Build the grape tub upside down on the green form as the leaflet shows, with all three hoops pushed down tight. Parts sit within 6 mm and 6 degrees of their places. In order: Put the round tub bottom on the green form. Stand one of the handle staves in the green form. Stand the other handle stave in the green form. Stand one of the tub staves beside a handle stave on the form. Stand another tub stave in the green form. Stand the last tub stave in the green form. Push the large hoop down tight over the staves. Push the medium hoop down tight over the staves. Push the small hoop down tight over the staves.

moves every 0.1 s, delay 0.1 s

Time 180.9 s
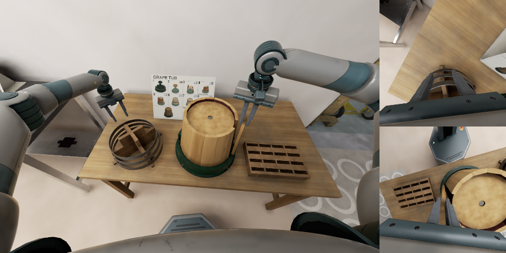C552 R557616344505600497411505546014e633558317 L396664396503600496579500561060e380571317 E495552

hold
hold
hold
R501499498
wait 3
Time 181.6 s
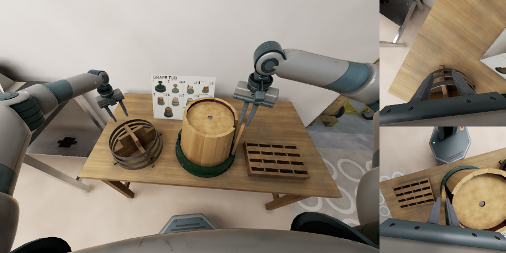C552 R558616344505600497411506546014e633558317 L396664396503600496579500561060e380571317 E495552

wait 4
R496501501
R492504502
R489506504499501499500
R489508504
R490511504
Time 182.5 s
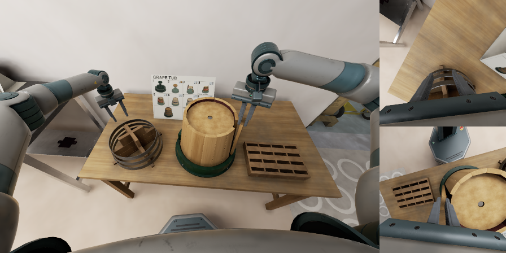C552 R556617345505600497411506546014e631559318 L396664396503600496579500561060e380571317 E495552

R492513503500500499500
R494513502500500498500
R495511502499500498500
R495508502499500498500
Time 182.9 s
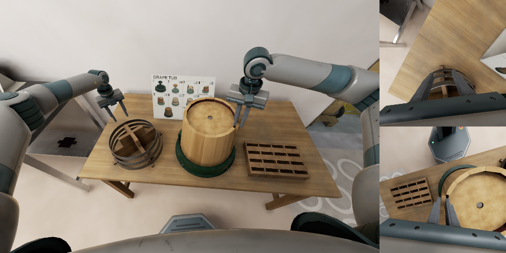C552 R553621346507600496412507546014e628561321 L396664396503600496579500561060e380571317 E495552

R495505502499500498500
hold
hold
R499500499
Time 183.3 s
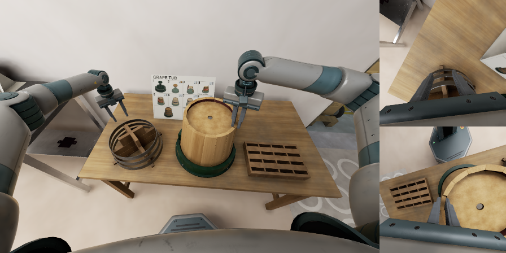C552 R551623347509599495412510546014e626563323 L396664396503600496579500561060e380571317 E495552

hold
hold
R500499499
R500499499500500500540
R500499499500500500540
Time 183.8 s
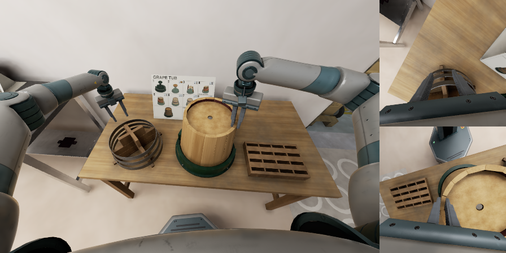C552 R551624347509599495412510546014e625563323 L396664396503600496579500561060e380571317 E495552

R500499499500500500540
R500499499500500500514
hold
hold
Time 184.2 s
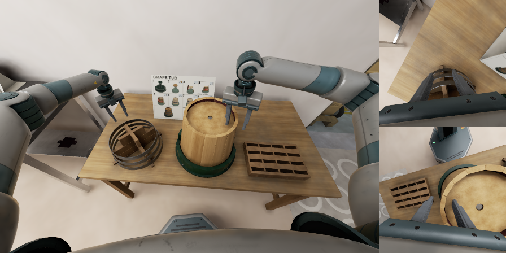C552 R551624347509599495412510546061e625563323 L396664396503600496579500561060e380571317 E495552

R500497499
R499487499
R496475499500501500500e496485505
R486472498501506500500e488474511
R474476495502513500500e480475516
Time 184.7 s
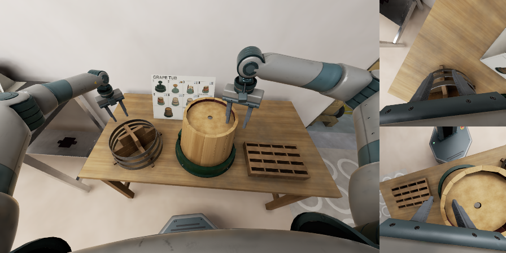C552 R550619347509599495412510547061e625561324 L396664396503600496579500561060e380571317 E495552

R455485491503524500500e466483524
R438492487504534501500e453490530
R424496484505542501500
R415497482505547502500
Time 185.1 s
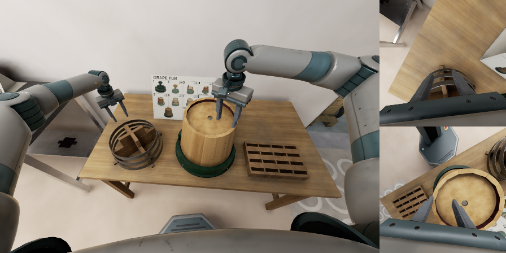C552 R536615345508600496428508569061e616554330 L396664396503600496579500561060e380571317 E495552

R411496481505550502500
R410497480505551503500
R409497480505551503500
R409498480504551504500
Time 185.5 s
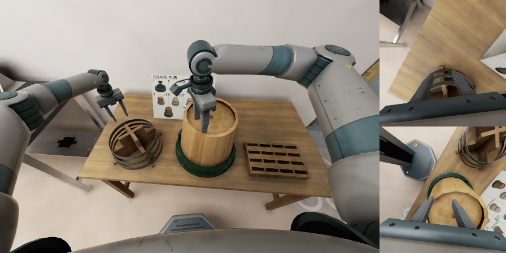C552 R508614340505600499473502596061e593553341 L396664395503600496579500561060e380571317 E495552

R409498480503552504500
R411500480503552504500
R413510481503550504500
R417522482503547505500
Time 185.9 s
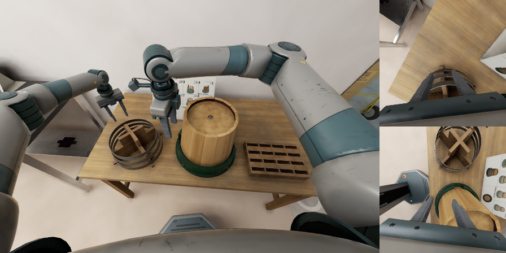C552 R479613334502600501529498596061e565553346 L397664395503600496579500561060e380571317 E495552

R427540484502542505500
R438554487502536505500
R452563490501529504500e459540488
R464568492501522503500e470549486
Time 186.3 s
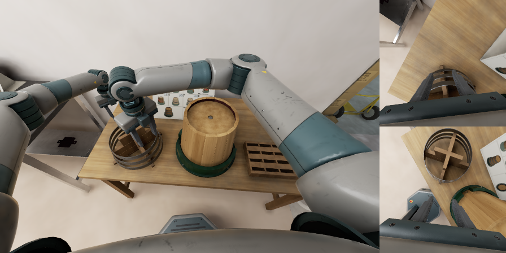C552 R456626330499600503568498573061e542560345 L397664396503600496579500561060e381571317 E495552

R478567495501514503500e482552486
R490566497e492551487
R498561498e499543489
R502555499501501501500e502534491
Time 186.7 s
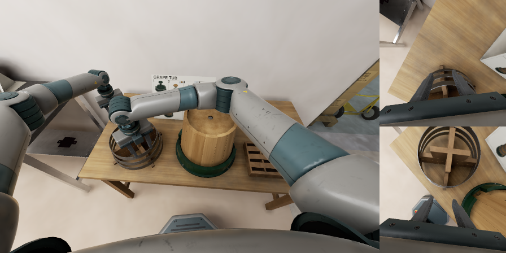C552 R448648329498600504579500561061e534575340 L397664396503600496579500561060e381571317 E495552

R502544499
R501532499
R501519499
hold
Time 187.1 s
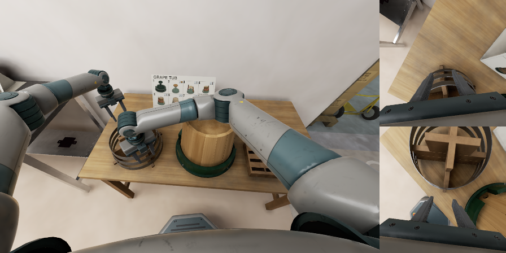C552 R448662328497600504579500561061e534585338 L397664396503600496579500561060e381571317 E495552

hold
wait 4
R502499500
hold
hold
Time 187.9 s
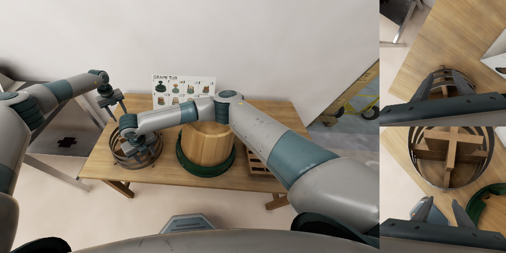C552 R448663328497600504579500561061e534586337 L397664396503600496579500561060e381571317 E495552

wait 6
L502498499
hold
L503498498
L502498498
hold
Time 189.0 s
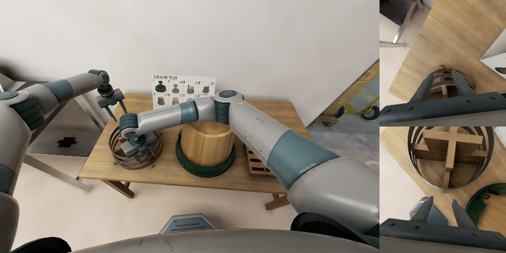C552 R448663329497600505579500561061e534586337 L397664396503600496579500561060e381571317 E495552

hold
hold
Re497488503
Re494473507
R501498499e492461509
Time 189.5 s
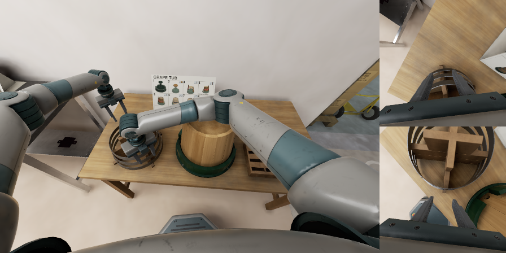C552 R448663329497600505579500561061e534585338 L397664395503600496579500561060e380571317 E495552

Re489457508
Re487457506
Re486457504
Re487463502
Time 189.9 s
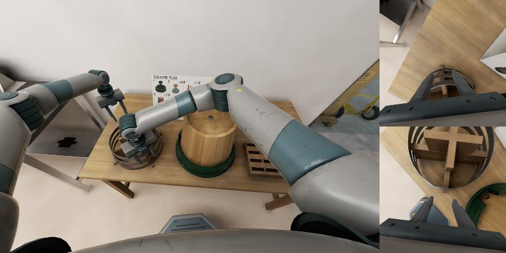C552 R448663329497600505579500561061e531573340 L397664395503600496579500561060e381571317 E495552

hold
hold
hold
hold
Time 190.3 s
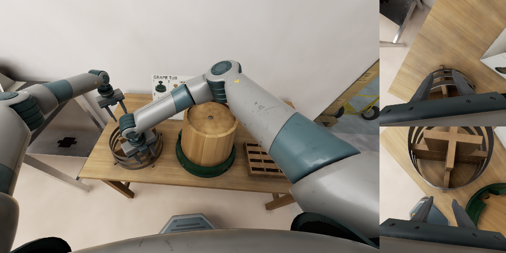C552 R448663329497600505579500561061e528563341 L397664395503600496579500561060e381571317 E495552

hold
R501513499 L501513499
R501529499 L501529499
R501547499e492534492 L501547498
R501557500e492538490 L501556498
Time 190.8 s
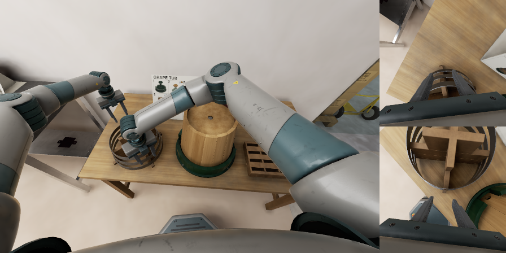C552 R448667329497600504579500561061e527566341 L397668396504600496579499561060e382573318 E495552

R501559499 L501558498
R501555499 L500554498
R500545498 L501544498
R500534499e497532489 L501533497
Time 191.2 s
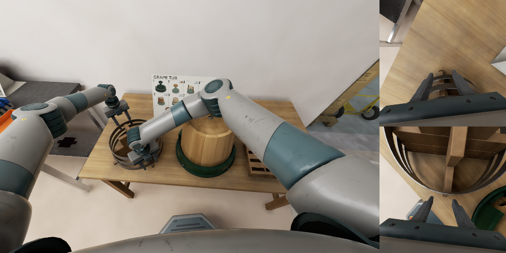C552 R448685329497600504579500561061e525578337 L397686395504600496579500561060e390584319 E495552

R498520503e499526491 L504520494
R495510507e500520493 L506510491
R493503510 L509502489
R492498511 L509497487
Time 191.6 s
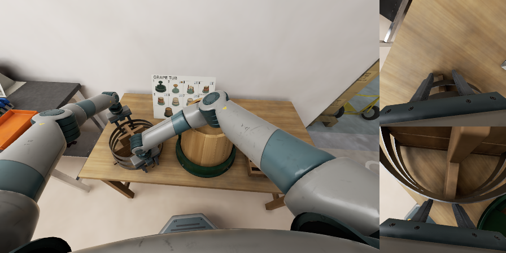C552 R447694329497600504579500561061e524586334 L398695394504600496579500561060e395590320 E495552

R494485508 L507484490
R495470507 L508470491
R495450507 L509453492
R497435507e507459515 L510439492
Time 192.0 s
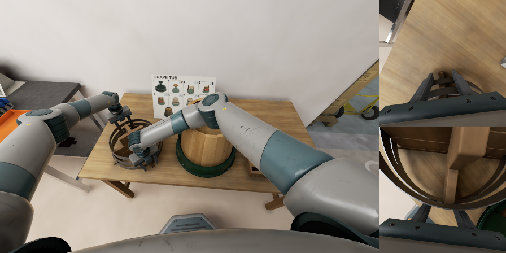C552 R446691331499600503579500561061e524586334 L398691393502600498579500561060e388586317 E495552

R497426507e508452516 L510430492
R497423507e509449515 L510426492
R498422507e510449513 L510426491
R501421507 L513425491
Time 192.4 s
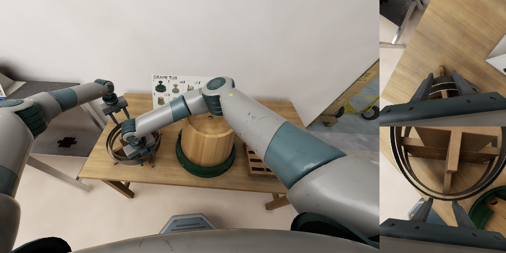C552 R447671331499600502579499561061e526573339 L399671393501600499580500561060e379574315 E495552

R513420509503498503500 L522425489496497497500
R528419510504496504500 L533424488495495496500
R542419512505494505500e556445515 L543423486494494495500e503480505
R551420514505493506500e566444512 L550423485494493494500e506466508
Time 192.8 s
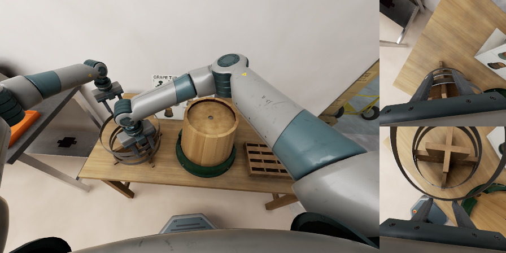C552 R451648331499600503578499562061e533557343 L402648392501600498578500562060e375562314 E495552

R557422515505492506500e572445507 L555425484494492494500
R562426516505491506500 L559428483494490494500
R571436517505489506500 L566438481494488494500
R582449519505486506500 L573450478494486494500
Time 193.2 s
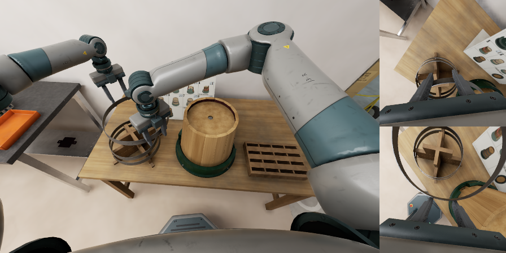C552 R469625334495600505572500569061e554540346 L415624390505600496572500569061e375550316 E495552

R591466522505484506500 L580468475495484494500
R598480524504482506500e617498472 L586483473496482494500
R600489525504481506500e617506462 L589493471496481494500
R600493525504481505500e614510452 L591497470496480494500
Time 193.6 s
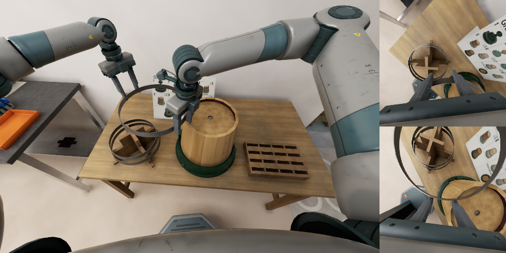C552 R498613339491599506559500581061e588534341 L435612385508600494559500581061e380544319 E495552

R598496525504481505500e607514444 L592498469496480494500
R596497525504481505500e597516438 L593498469497481493500
R590497525503482505500e583517438 L591498471497481493500
R582498523503483505500e567517442 L586499472498483493500
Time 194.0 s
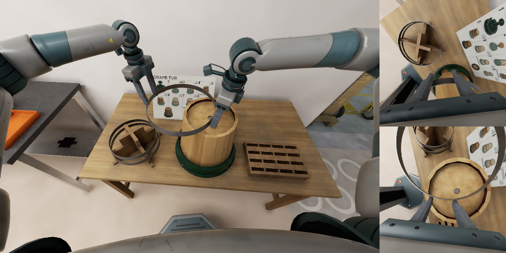C552 R531612346487599505540501592062e623537324 L459612377512599495540500592061e387544324 E495552

R567498519503485505500e549514452 L576500475498485494500
R551500515503488504500e535512463 L563501479498488494500
R531504510502492504500e520508477 L546505484498492495500
R514508506e510507488 L531509489499495495500
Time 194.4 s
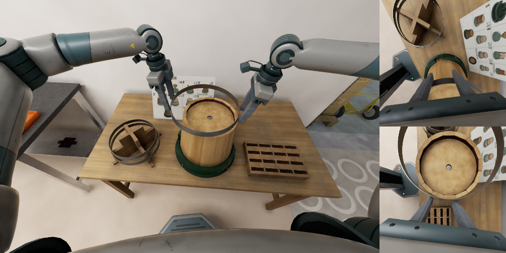C552 R557612352483599503523501597062e641541307 L481613370515599497523499597061e397543329 E495552

R501507503502498503500e505507495 L520508493
hold
hold
hold
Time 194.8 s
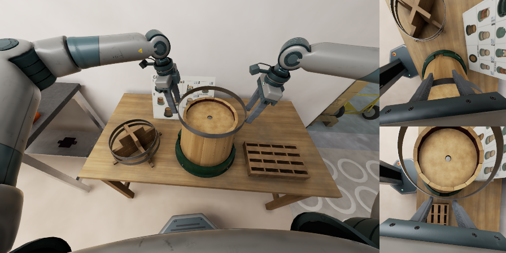C552 R563615354483599502519501598062e644543304 L486616369516599497519499598061e400545330 E495552

hold
hold
R490497500
hold
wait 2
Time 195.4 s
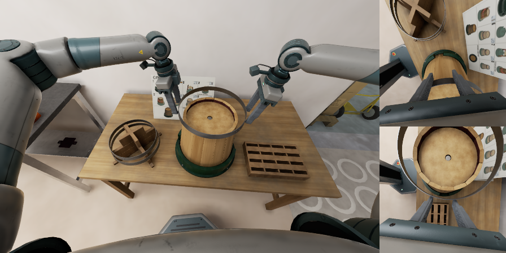C552 R563616354483599503519501598062e644544304 L486616369517599498519499598061e400545330 E495552

hold
R488509499 L508511495
R487524499 L507525495
R487544499 L507545495
R488558500 L508558496
R489567500e494529508 L509568496
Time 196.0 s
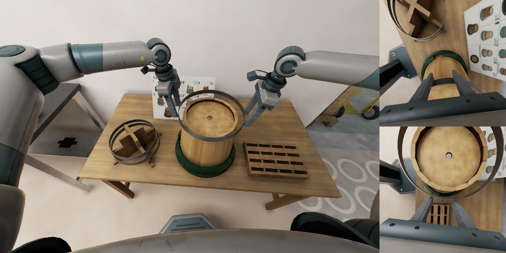C552 R563622354483599503519500598062e644547305 L486623369517599498519499598061e400549330 E495552

R489571499e491530510 L509573496
R490573499 L510573496
R489572499 L509572495
R489568499 L510565495e512540498
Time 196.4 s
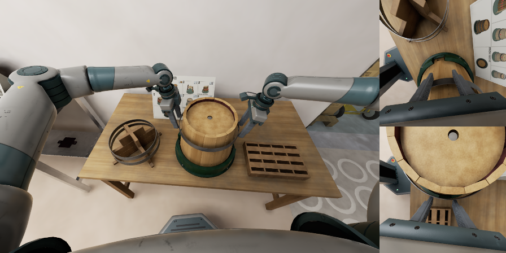C552 R563645354483599503519501598062e642555307 L486645369517599497519500598061e401562330 E495552

R490562499 L509557496
R490550499 L510544497
R490537499 L510533496
R489526500 L509524497
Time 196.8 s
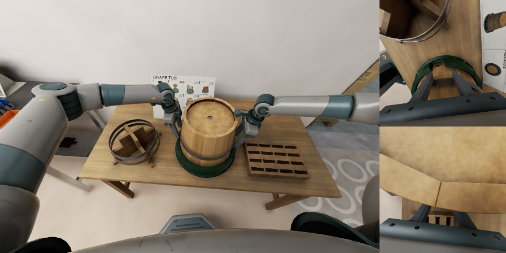C552 R563666354483599503519501598062e639565309 L486665368517598497519500598061e404573329 E495552

R489519501 L509519497
R489513501 L508514497
R489509500e494505505 L509510497499499497500
hold
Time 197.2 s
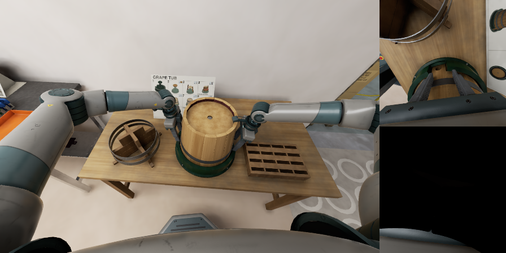C552 R563674354483599503519500598062e638570310 L486672368517598497519500598061e405578329 E495552

R489503500 L509504497
hold
hold
hold
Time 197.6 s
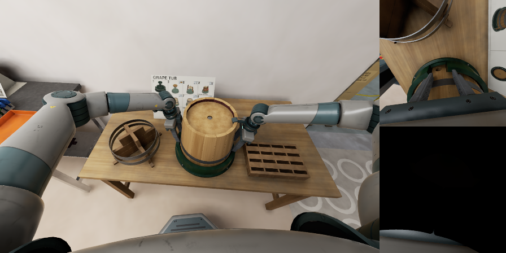C552 R563676354483598504519500598062e637570310 L486674369517598496519501598061e406579329 E495552

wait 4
R494497500 L503499498
R498497499 L499498499
R503496498 L494498500
R507493497 L490495501
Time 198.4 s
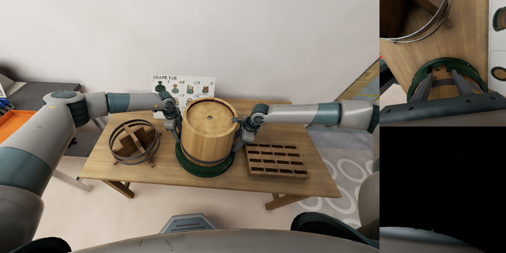C552 R562676354482598503519500598061e637570310 L486674368518598496519501598061e405579329 E495552

R509482497 L489483501
R507467497 L492468500
R504449498 L496450500
R502434498 L498437500
